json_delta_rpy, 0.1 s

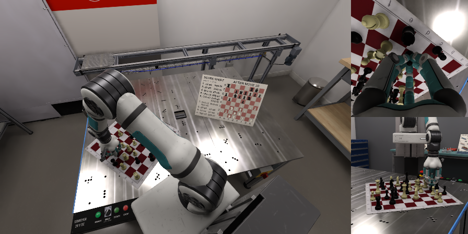R 545 203 51, 0 0 -100, 100 1 0, 10, tips 0 -12 147, 12 -4 147, 8 10 147, -8 11 147, -12 -4 147. Base. Camera 5 145 902, 50 -36 -78, -58 -81 0

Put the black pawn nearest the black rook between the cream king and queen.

{"arm": {"position": {"x": 4.4, "y": -10.0, "z": 17.3}, "rotation": {"roll": 0.0, "pitch": 0.1, "yaw": 0.5}, "grip": 0.00, "thumb": {"thumb_x": 0.0, "thumb_y": 1.1, "thumb_z": -0.8}, "index": {"index_x": -1.7, "index_y": 1.1, "index_z": -1.7}, "middle": {"middle_x": -1.2, "middle_y": -1.3, "middle_z": -2.0}, "ring": {"ring_x": 1.2, "ring_y": -1.3, "ring_z": -0.8}, "little": {"little_x": 1.4, "little_y": 0.0, "little_z": -1.8}}}
